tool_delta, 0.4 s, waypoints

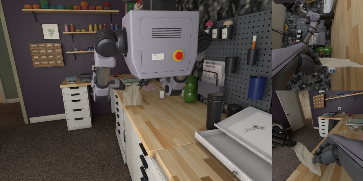R 24 325 1340, -54 76 -35, -54 0 84, 0, tips 14 40 126, 21 51 126, 5 48 126, -12 41 59, -27 39 53. L -118 328 1299, 57 50 66, -82 37 43, 0, tips 15 -41 125, 21 -52 126, 5 -49 126, -12 -41 59, -27 -39 54. Base. Camera 495, -1 26 97, 100 4 0

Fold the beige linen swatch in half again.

R497500503499501500500t502511497i499493497m500495497r500500500l500500500 L503501502500500500500t501491497i500507498m500504498r500500500l500500500 B500500500
